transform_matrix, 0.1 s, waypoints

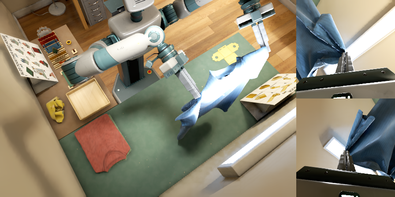R 666 -109 767, 91 13 -40, -33 81 -49, 2. L 668 249 765, 90 -14 -41, 35 80 49, 3. Base. Camera 794 -418 1452, -29 20 -94, 55 83 1
right matrix: -0.261 -0.332 0.906 0.666 -0.574 0.808 0.131 -0.109 -0.776 -0.486 -0.402 0.767; gripper: 0.002
left matrix: -0.263 0.345 0.901 0.668 0.579 0.803 -0.139 0.249 -0.772 0.485 -0.411 0.765; gripper: 0.003
base: 0.000 0.000 0.000

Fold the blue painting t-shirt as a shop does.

right matrix: -0.262 -0.330 0.907 0.646 -0.569 0.812 0.130 -0.085 -0.779 -0.482 -0.401 0.767; gripper: 0.004
left matrix: -0.253 0.355 0.900 0.679 0.601 0.787 -0.141 0.266 -0.758 0.505 -0.412 0.765; gripper: 0.005
base: 0.000 0.000 0.001
